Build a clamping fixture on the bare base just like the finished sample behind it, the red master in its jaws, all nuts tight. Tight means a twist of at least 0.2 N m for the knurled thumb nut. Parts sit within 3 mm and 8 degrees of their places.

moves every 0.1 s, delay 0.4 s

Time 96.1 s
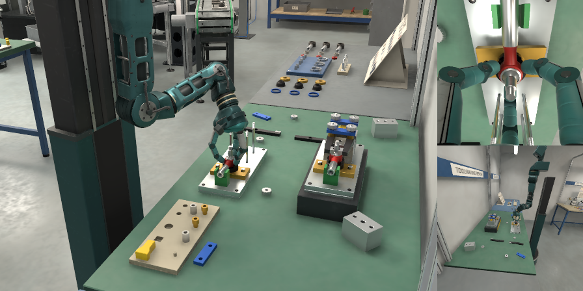C525 R508654559499600496437502577034t500474652i523513652m479512652e449603530

R500484500t500498500
R500478500t500499501i501500500
R499475500
R500477500
R500481500
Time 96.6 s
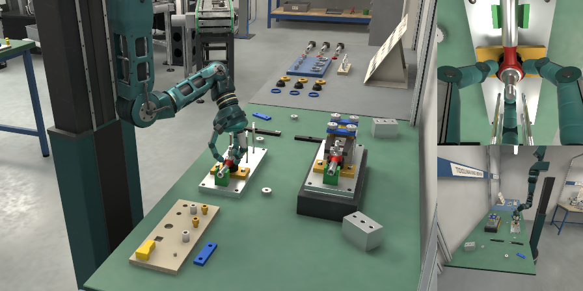C525 R508652559499600496437503577038t500473652i524514652m476514652e450603530

R500489500
hold
hold
hold
hold
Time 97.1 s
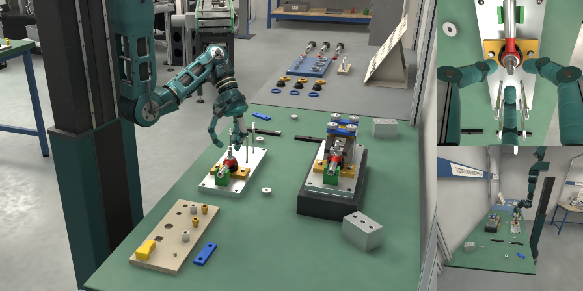C525 R508641559499600496437503577039t500472653i524514652m475514652e451603532

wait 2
R500501500
hold
R500500500
hold
R500499500500499500500t500497500i502501500m498501500
R500494500501493501500t500491500i507504500m493504500
R500489500501485501500t500486500i512507500m488507500
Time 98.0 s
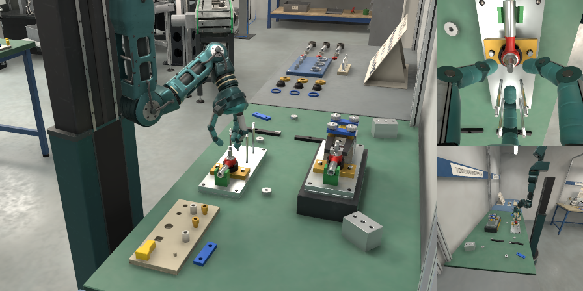C525 R508641559499600496437503577039t500472653i524514652m475514652e451603532

R500485500501475500500t500484500i515509500m485508500
R500483499502468500500t500485500i514508500m486508500
R500482499503465500500
R500482500502466500500i505503500
R500484500501473500500
R500487500501481500500
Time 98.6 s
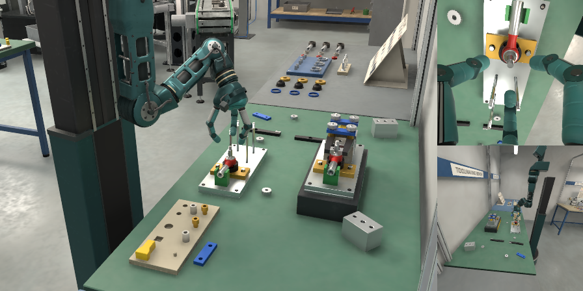C525 R508635559499600497417501556070t500456653i537521653m463522652e448603529

R500492500501489500500
hold
hold
hold
B501500504
